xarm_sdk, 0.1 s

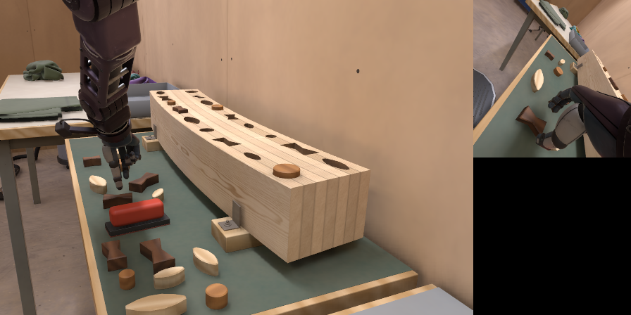R 257 -208 819, 6 -9 -99, 62 78 -3, 47, tips 13 10 105, 20 69 105, 5 69 105, -8 34 55, -18 33 50. Base. Camera -178 -921 1126, 70 64 -31, 68 -73 1
arm.set_servo_cartesian([257.5, -207.5, 818.7, -178.2, 6.1, 141.7])
arm.set_gripper_position(491)
arm.move_thumb(12.6, 9.8, 104.7)
arm.move_index(19.8, 69.0, 105.3)
arm.move_middle(5.1, 69.0, 105.3)
arm.move_ring(-8.4, 33.8, 55.4)
arm.move_little(-18.3, 32.8, 50.3)
base.move(0.0, 0.0, 0.0)

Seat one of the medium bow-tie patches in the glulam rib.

arm.set_servo_cartesian([251.8, -203.7, 811.5, -179.6, 1.3, 143.6])
arm.set_gripper_position(490)
arm.move_thumb(12.7, 10.1, 104.7)
arm.move_index(19.8, 68.5, 105.3)
arm.move_middle(5.1, 69.1, 105.3)
arm.move_ring(-8.0, 34.4, 54.8)
arm.move_little(-18.1, 32.8, 50.3)
base.move(-0.1, 0.2, 0.0)
